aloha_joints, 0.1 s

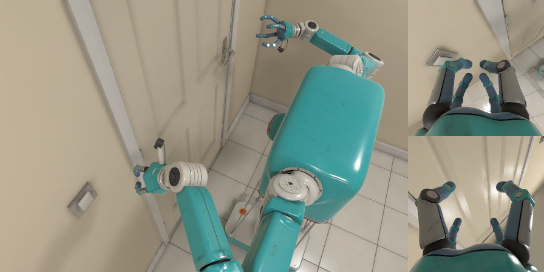R joints -29 54 33 117 -28 42 65, 361 -447 1204, 77 62 14, -45 37 81, 93, tips 0 -53 123, 53 0 123, 0 53 123, -53 0 123. L joints 87 113 -69 139 -99 59 -35, 408 383 1251, 70 -2 -71, -1 -100 2, 24, tips 0 18 123, 19 0 123, 0 -19 123, -18 0 123. Torso joints 555. Camera 85 640 2009, 26 -50 -82, -89 -46 0
[1.516, 1.979, -1.200, 2.422, -1.722, 1.026, -0.605, 0.19, 0.000, 0.018, 0.123, 0.019, 0.000, 0.123, 0.000, -0.019, 0.123, -0.018, 0.000, 0.123, -0.510, 0.945, 0.571, 2.034, -0.493, 0.728, 1.134, 0.73, 0.000, -0.053, 0.123, 0.053, 0.000, 0.123, 0.000, 0.053, 0.123, -0.053, 0.000, 0.123, 0.555]

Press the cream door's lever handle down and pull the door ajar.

[1.469, 2.077, -1.243, 2.422, -1.769, 0.888, -0.662, 0.18, 0.000, 0.019, 0.123, 0.019, 0.000, 0.123, 0.000, -0.019, 0.123, -0.019, 0.000, 0.123, -0.497, 0.833, 0.472, 2.071, -0.570, 0.561, 1.049, 0.73, 0.000, -0.053, 0.123, 0.053, 0.000, 0.123, 0.000, 0.053, 0.123, -0.053, 0.000, 0.123, 0.555]
